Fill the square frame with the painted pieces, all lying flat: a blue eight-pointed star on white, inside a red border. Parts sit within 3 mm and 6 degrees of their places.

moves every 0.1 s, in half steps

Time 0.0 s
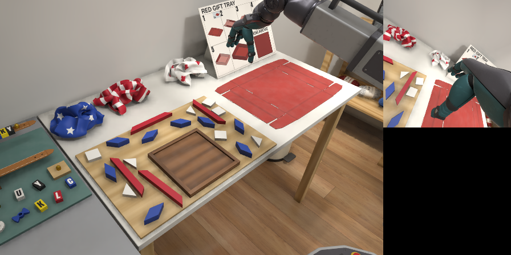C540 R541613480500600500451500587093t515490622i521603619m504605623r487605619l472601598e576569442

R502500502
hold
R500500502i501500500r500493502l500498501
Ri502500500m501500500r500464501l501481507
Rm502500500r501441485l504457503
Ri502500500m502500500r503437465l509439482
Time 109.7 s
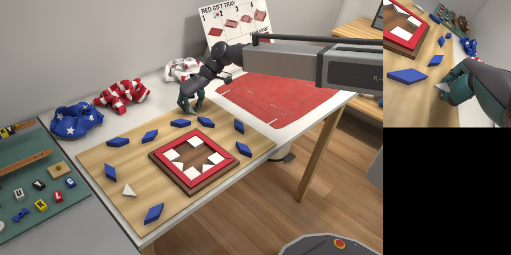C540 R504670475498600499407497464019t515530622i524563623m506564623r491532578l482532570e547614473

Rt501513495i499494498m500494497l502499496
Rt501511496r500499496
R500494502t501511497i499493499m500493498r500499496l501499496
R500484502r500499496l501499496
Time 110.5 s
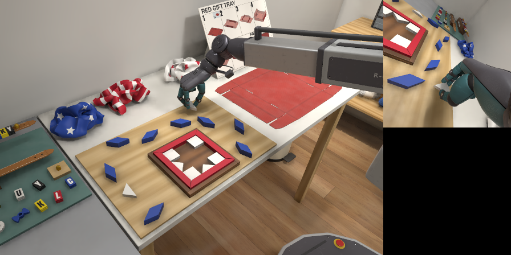C540 R504663474498600499407497464017t515531622i524561623m507563623r492529570l484530560e548608472

R508484461r500499496l500500498
R511480436
R513476416502498500500r500500496l500501498
R514478408
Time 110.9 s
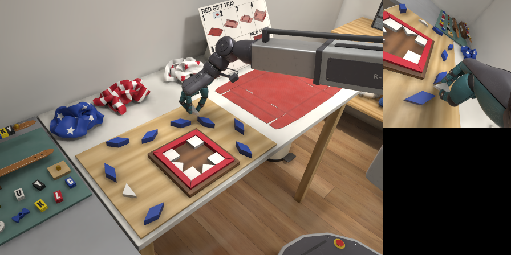C540 R506659459498600500407498464017t515531622i524561623m507563623r492529566l483531557e550604461

R516484404500498498500
R516490404m499494497r500500497
R516498406
R514508406500496500500
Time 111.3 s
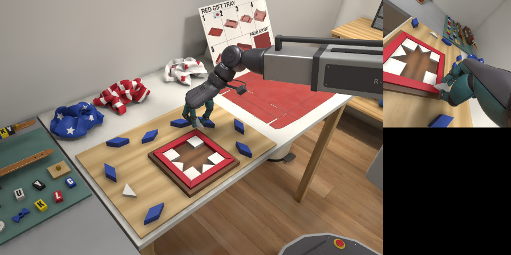C540 R509658439499600500407499463016t515531622i524561623m506563623r492529564l483531556e555602442

R516516404
R516520404
R514518420498498498500
R507512453
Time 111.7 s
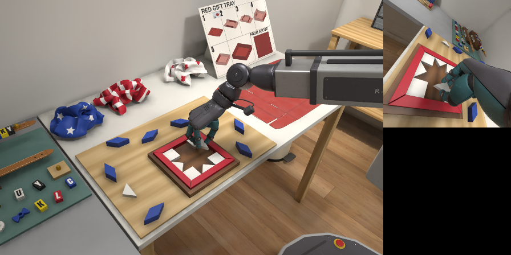C540 R512662420499600500408500461016t515531622i524561623m506563622r492529564l483531556e558604425

R502506482
hold
hold
hold
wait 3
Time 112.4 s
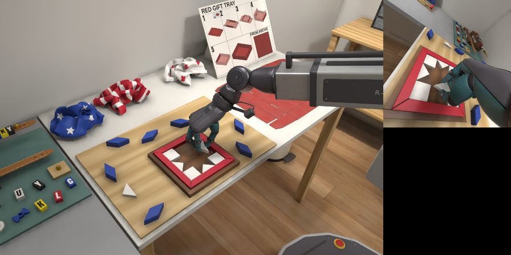C540 R512662419499600500408499461016t515531622i524561623m506563622r492529564l483531556e558605423

R500506504498498500500
R500514504
R500518504498498500500
R500518502498496500500
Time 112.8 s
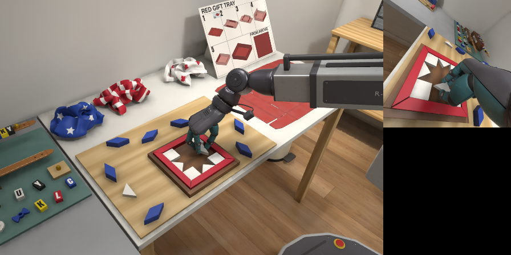C540 R512664419499600499408499460016t515531622i524561623m506563622r492529564l483531556e558607424

R502514500498484500500
R504510500500470502500t501509497i499496499m500496499
R502508500500464502500t500503499i500499500m500499500r500500499
R502506500500464500500t500499500i500501500m500501500r499500500
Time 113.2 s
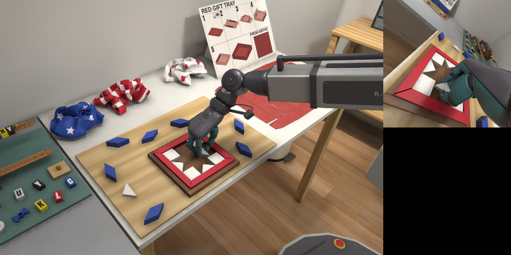C540 R513667419499600499419498441018t515530622i524562623m506564623r492529564l483531556e555610427

R502502502504478496500r499500500
R500496504507492491500t500499500i500501500m500501500r500500499
R498494500512498485500t500499500i500501500m500501500r500500499
R496496498516500480500t500497500i500503500m500503500
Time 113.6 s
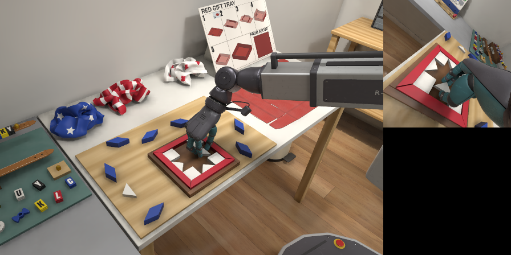C540 R513667419507600505424509436021t515529622i524563623m506565623r492529565l483531556e551608427

R496496498520502478500t500496500i500508500m500505500r500500503l500499504
R496494498520500476500t500497500i500506500r500501507l500500505
R496494496520500476500t500499500m501502500r500501505l499500509
R496494498518500478500r500501503l500500506
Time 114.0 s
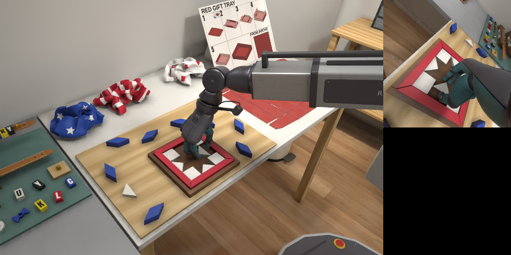C540 R512666418522596518426528438029t515525622i524569623m506570623r492529570l483531561e542604421

R503496506513500487500r500501503l500500506
R513498513r499501503l500500505
R520500516r499501503
R520500518r499501503
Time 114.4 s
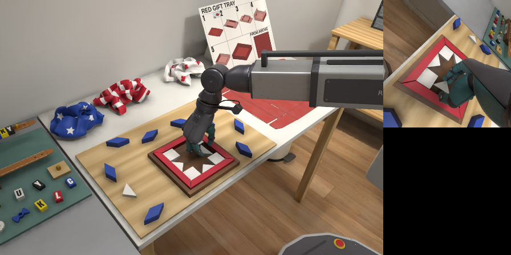C540 R515666421527593523428536440029t515526622i524569623m507570623r491531575l482530568e541603420

R516500516r500501503l501501502
R513500513
R511500511l501501502
hold
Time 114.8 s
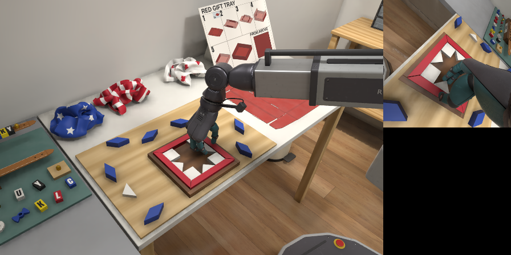C540 R517666423527593523428536440029t515526622i524569623m507570623r491531578l482531569e544603422

R505500506l500501501
Rl500501501
R498500502i499499500
R496498498
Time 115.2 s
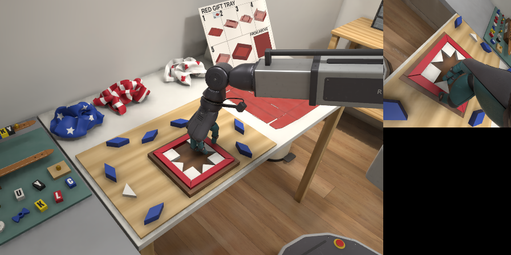C540 R518666423527593523428536440029t515526622i524570623m507570623r491532578l482532570e544603422

hold
R500500500
hold
R500500502
R500498502
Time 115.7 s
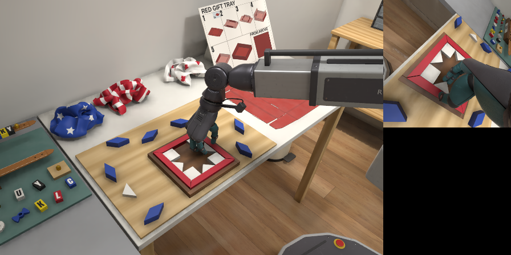C540 R517666423527593523428536440029t515526622i523569623m507570623r491532578l482532570e544603422

R498492500
R496486498
R498482500
R498480500t500499500i500502500m500501500
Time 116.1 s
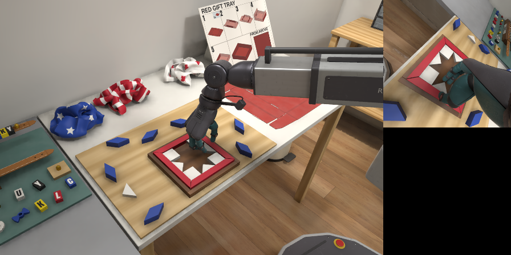C540 R517663422527593523428536440029t515526622i523569623m507570623r491532578l482532570e543601421

R491482495498500500500t500498500i500503500m500502500
R478488484496500502500
R458490468493500507500
R439486456491502511500
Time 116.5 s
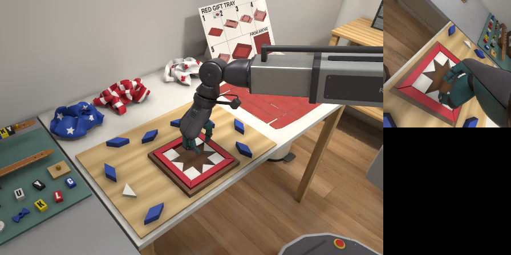C540 R510660417524595520427532439033t515524622i523572623m507571623r491532578l482532570e540599419

R428484447489502513500
R424488444489502513500
R424492444489502513500
R421496442488502515500
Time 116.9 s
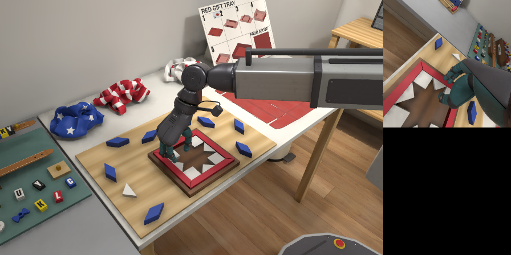C540 R496658406518597514424522439033t515524622i523572623m507572623r491532578l482532570e529598412

R421502442488502515500
R421508442490502515500
R421516442490502515500
R421520442488502515500
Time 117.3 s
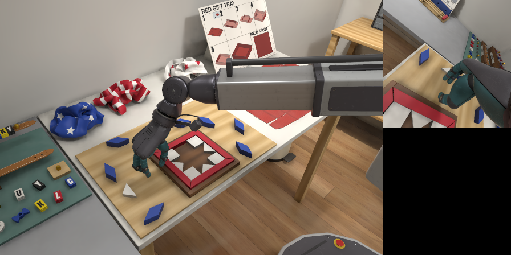C540 R476660391507600505422508438033t515524622i523572623m507572623r491532578l482532570e518602405

R421524440488502515500
R426526443490502515500
R448520461491500511500
R474510483495500507500
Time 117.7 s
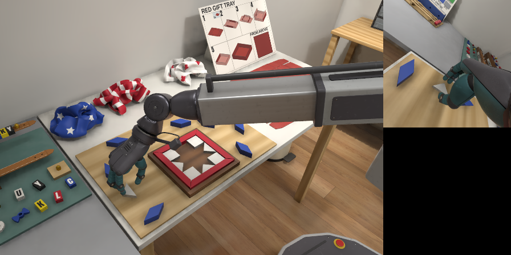C540 R463665380499600499421498438033t515524622i523572623m507572623r491532578l482532570e508609398

R491504495
hold
hold
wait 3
R499504506
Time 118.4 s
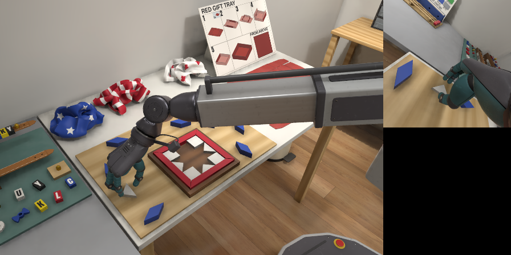C540 R462665380498600498421497439033t515524622i523572623m507572623r491532578l482532570e507610398

R497510508
R497516506
R500520502
R500516502
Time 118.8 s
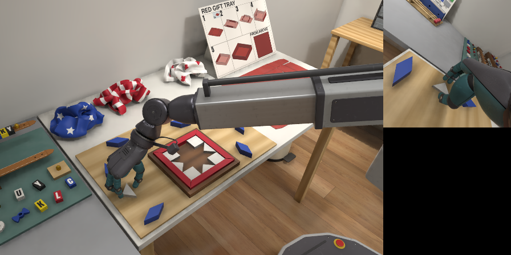C540 R462669381498600498421497439033t515524622i523572623m507572623r491532578l482532570e507613398

R500510502
hold
hold
Rt500503500i500498500m500498500
Rt500506500i500495500m500495500
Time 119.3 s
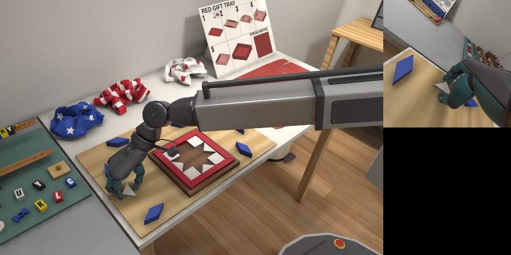C540 R462670381498600498421497439033t515524622i523571623m507571623r491532578l482532570e506614398

Ri500494500
Rt500506500i500494500m500495500
Rt500505500i500494500m500495500
Rt500505500i500494499m500495500
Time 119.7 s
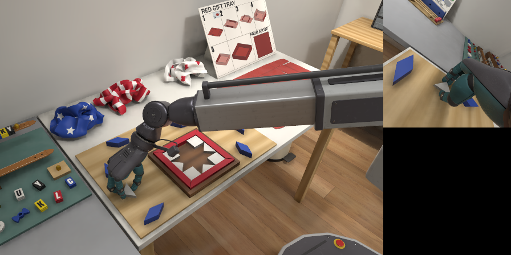C540 R462670381498600498421497439021t515530622i523565623m507565623r491532578l482532570e506614398

Rt500500499i500499500m500497500
Rt501506498i500498500m500499499
Rt501511496i499496499m500497498r500499496l501500498
Rt502514496i499493499m499495498l502499496
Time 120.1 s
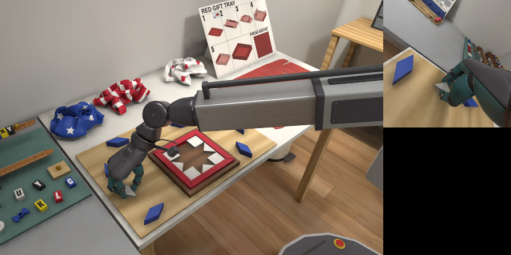C540 R462670381498600498421497439018t515531622i524564623m507564623r491531578l482532570e506614398

Rm499494498r500499496
R500498502r500499496l502499496
R500488502r500499496l501499496
R500476502r500499496l501499496
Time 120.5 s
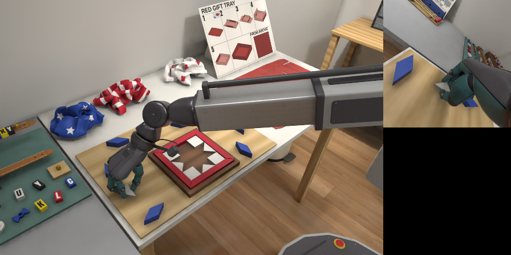C540 R462669381498600498421497439016t515532622i524563623m506563623r492530573l483531564e506613398

R502466502t501511496r500499496l501499496
R502464504500498500500r500499496l501500497
R511470513500490500500
R525480528500476500500r500499496l500501498
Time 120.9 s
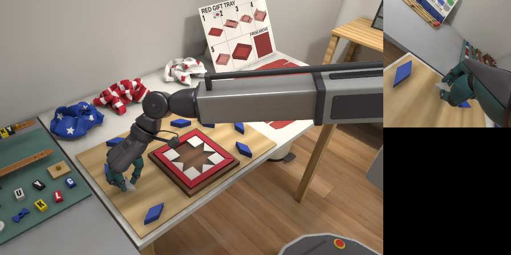C540 R463663381498600498423497436016t515532622i524563623m506563623r492529569l484530560e507607399

R545480548500456500500
R563476568500436498500r500500496l500501498
R577476578500424498500
R581484584500418498500
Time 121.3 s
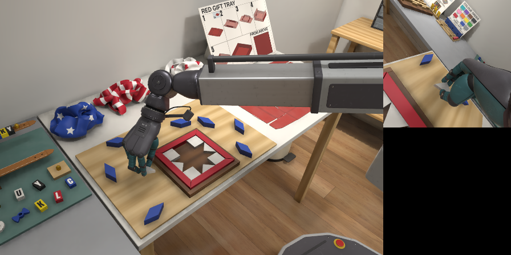C540 R475658394498600498455498411016t515532622i524563623m506563623r492529566l483531557e509603415

R583496586500416498500r500500497
R584506588500416498500
R584518588500416498500
R579526584502420496500
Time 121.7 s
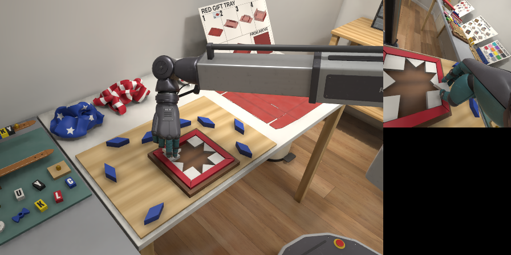C540 R492659411498600498514498401016t515532622i524563623m506563623r492529565l483531557e509604431

R557520560502442496500
R529512531500468496500
R511504513
hold
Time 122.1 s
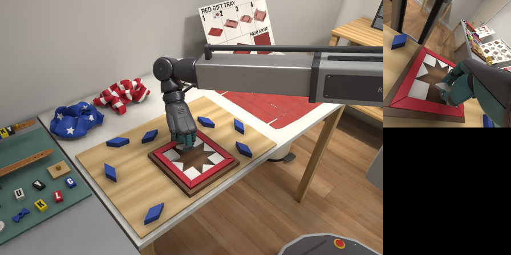C540 R500662419500600497541497409016t515532622i524563623m506563623r492529565l483531557e508607435

R500500502502500500500
hold
hold
hold
R502508502500498498500
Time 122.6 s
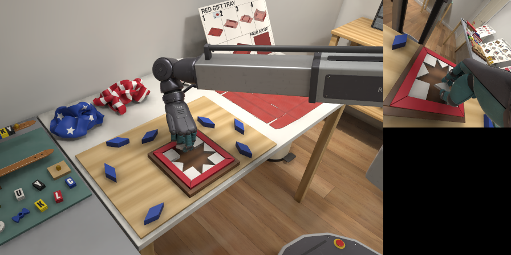C540 R500662419501600498542498409016t515532622i524563623m506563623r492529565l483531557e508607435

R504516504
R502518504500498498500
R502516502500496498500
R502514502500484500500
